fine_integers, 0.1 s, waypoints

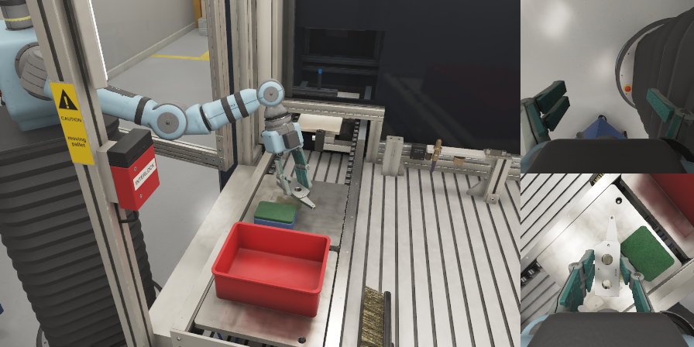R 502 -549 1022, 9 -36 -93, -100 -6 -7, 41. L 53 269 588, 10 7 -99, -2 -100 -8, 120. Camera 9 -1253 1595, 41 74 -53, 87 -50 -1
50193,-54900,102163,21052,-20023,4713,4127,5273,26902,58796,-30617,418,-1518,12000

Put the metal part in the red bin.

45515,-59089,105163,21854,-19302,4673,2657,5238,26928,58799,-30621,421,-1540,12000
